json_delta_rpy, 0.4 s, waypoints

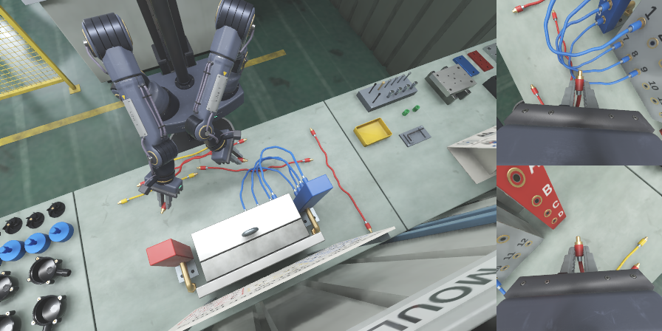R 515 -228 162, 37 -33 -87, -66 -75 0, 15. L 459 69 168, 27 44 -86, 84 -54 -1, 15. Base. Camera 819 -55 1019, -35 16 -92, 39 92 1

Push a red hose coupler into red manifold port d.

{"right": {"position": {"x": 39.6, "y": -32.5, "z": -42.5}, "rotation": {"roll": 0.0, "pitch": -0.1, "yaw": 18.9}, "grip": 0.00}, "left": {"position": {"x": 66.0, "y": -103.0, "z": -24.1}, "rotation": {"roll": -0.6, "pitch": 0.1, "yaw": -26.3}, "grip": 0.00}, "base": {"forward": 0.0, "left": -0.2, "turn_left": 0.0}}
